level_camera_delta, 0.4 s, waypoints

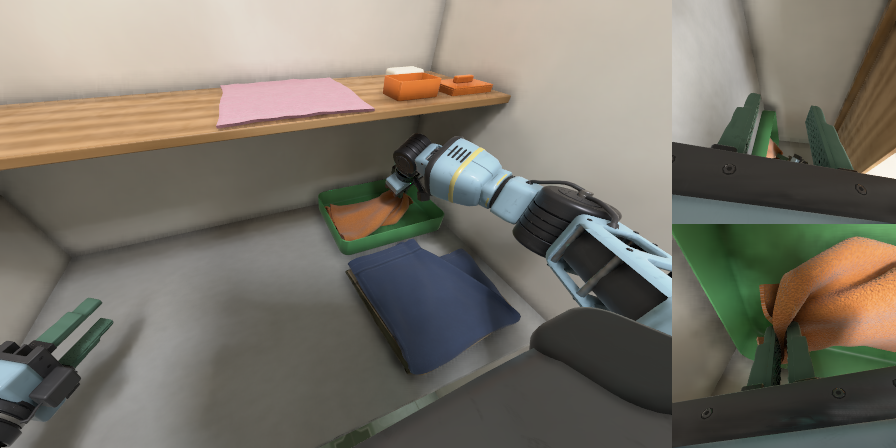R 210 439 638, 13 87 48, -81 37 -46, 8. L -389 372 188, 8 12 99, 21 -97 11, 46. Base. Head -22 42. Camera 1326, 0 67 74, 100 0 0

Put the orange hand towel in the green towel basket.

R515498506500494491496 L500500500 B500500500 E501500
